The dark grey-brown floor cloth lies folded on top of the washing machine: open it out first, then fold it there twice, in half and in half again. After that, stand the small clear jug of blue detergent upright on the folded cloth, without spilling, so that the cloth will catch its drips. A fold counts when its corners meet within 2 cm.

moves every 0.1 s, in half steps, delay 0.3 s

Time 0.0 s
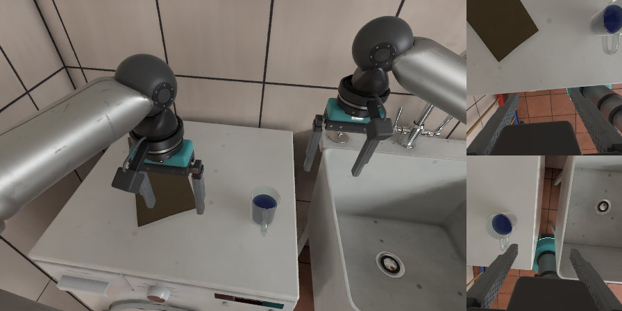C543 R547591333501600500599499486080e605553304 L475596314500600501599500486080e436548259

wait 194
R515504490500488500497e522494498 L520504509502500499500
R532506483500474500493e543490494 L542510521504498500500
R543508478500466500500e555486489 L565514532507496500500e530590573
R543508475500464500497e556484488 L579516540507496500500e541570583
R544510472500464500500e556484484 L589518543507498500500e546544584
R545508474498464501496e555482482 L590518545509498499500e544520574
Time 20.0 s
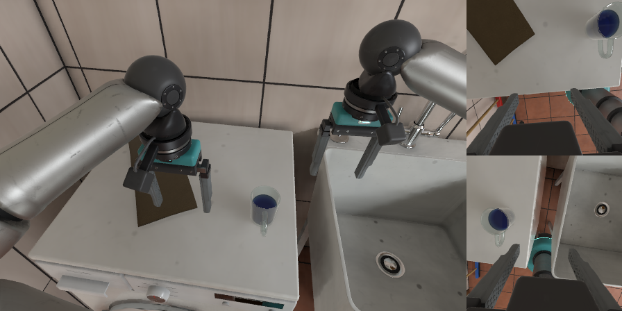C543 R551592331501600500600499495073e609552303 L479597316501600502599500487080e438556264

R545510474498464501500e551482480 L590520542509496499500e545508568
R543508475500464500496e550484478 L588520542509496499500e549498566
R542508473500464500500e547494477 L585528541509498499500e545496557
R543508475500464500500e543504478 L575536536508498497500e542506544
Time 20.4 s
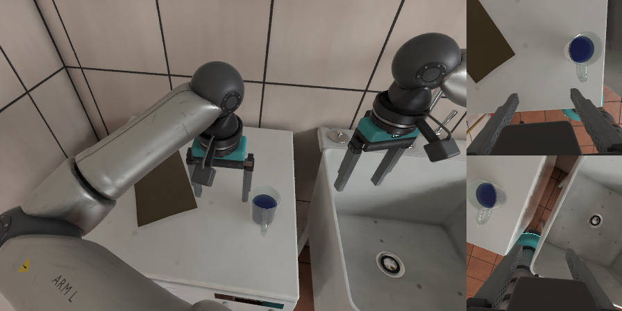C543 R560594325500600500597500523066e622549300 L497601326501600508599500489080e447567282

R537508479499470498500 L549540521
R529506482499476498500 L524540508
R515502490 L508526502
R505502497498496501497
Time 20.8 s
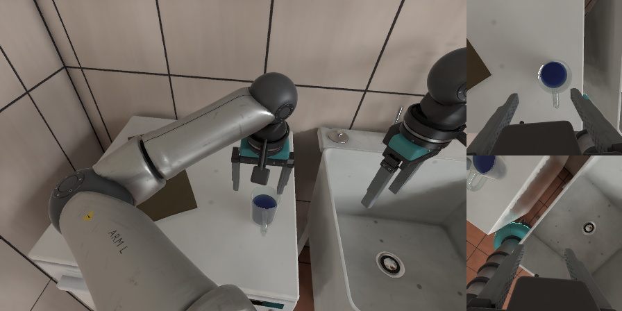C543 R570596320500600501588500548062e632547295 L516606334501599514600501491080e458567295

hold
hold
L500500500
hold
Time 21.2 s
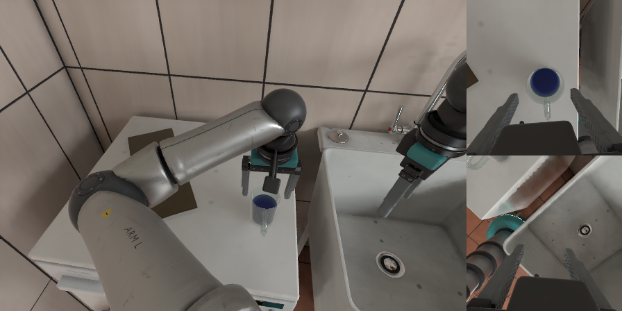C543 R574597318500600500582500558061e636548293 L519612335501599515600500491080e460570296

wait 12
L503520505
L505542511
L502550511
L501548509
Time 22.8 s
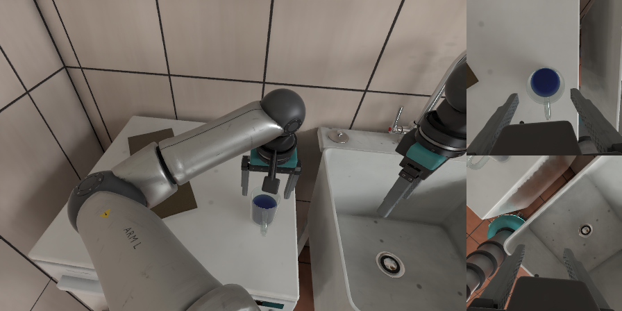C543 R573597318500600500582500558059e636548293 L519612336501599515600500491080e460570296

L502548506
L502546506
L500544504
L500538504
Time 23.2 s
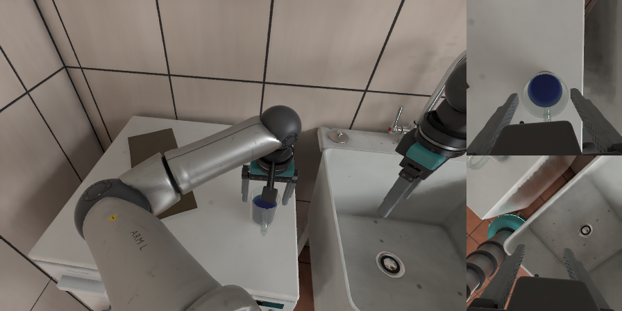C543 R573597318500600500582500558059e636548293 L519622338501599515600500492080e461573295

L499522503
hold
hold
L500498500501500502493
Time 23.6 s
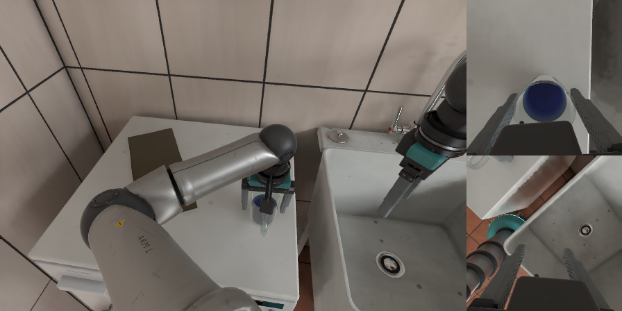C543 R573597318500600500582500558059e636548293 L520631339501599515600500492080e461577294

hold
L500500500500500500500
L500500500500500500493
hold
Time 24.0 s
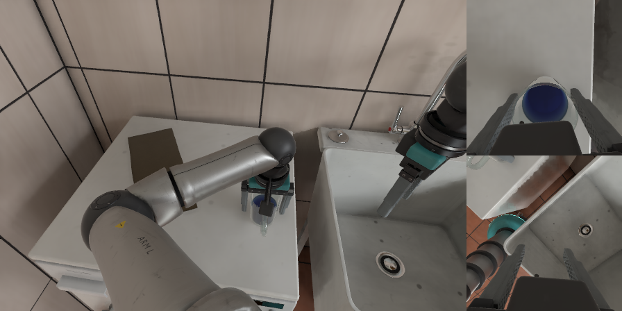C543 R573597318500600500582500557059e636548293 L520632339501599515600500492079e462578294

L500500500500500500493
hold
hold
L500500500500500500504
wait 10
L500480500
L498460501
L486450500500498500500
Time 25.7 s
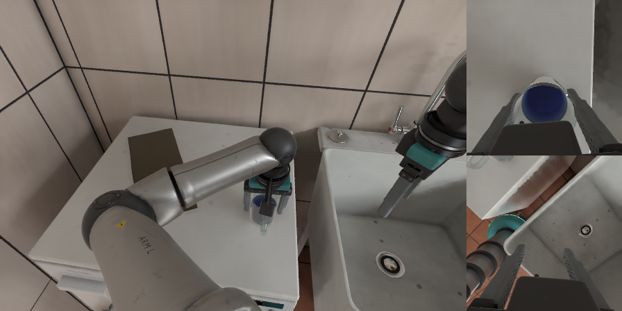C543 R573597318500600500582500558059e636548293 L520632339501599515600500492070e462578294

L465456494500496500500
L439472486500492500500
L420488482500490500500
L408498478500488500500
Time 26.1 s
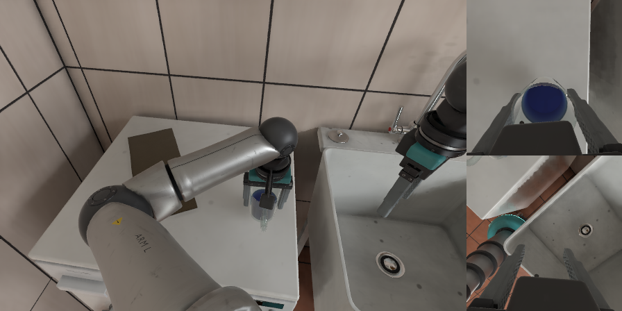C543 R574597318500600500582500558059e636548293 L518625339501599515600500492070e460575294

L406498479500488500500
L405498480500488500500
L402498479500488500500
L403498478498488501500
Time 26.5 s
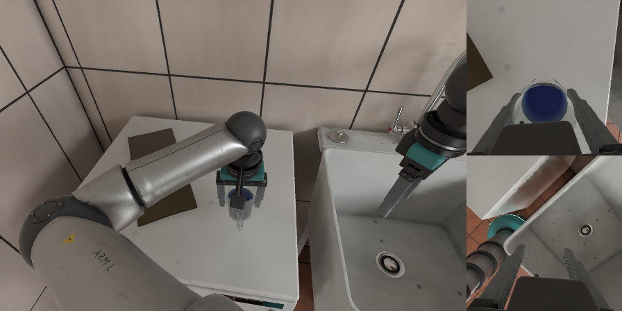C543 R573597318500600500582501558059e636548293 L502622335500599515600500499070e449569284

L405496480498486501500
L404496482500486500500
L402498484501488502500
L402498486501488502500
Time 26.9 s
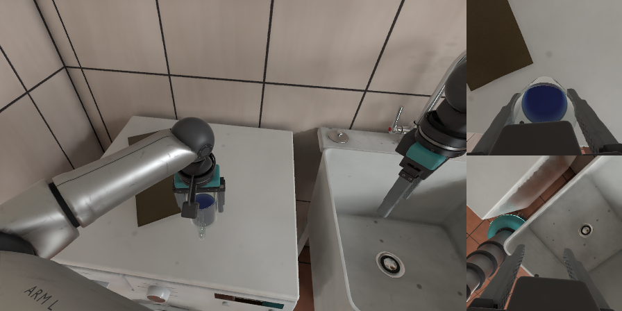C543 R573597318500600500582501558059e636548293 L481622331499599515600500508070e440560269

L402498491500488500500
L401498493500486500500
L402498495499486503500
L402498498499488503500
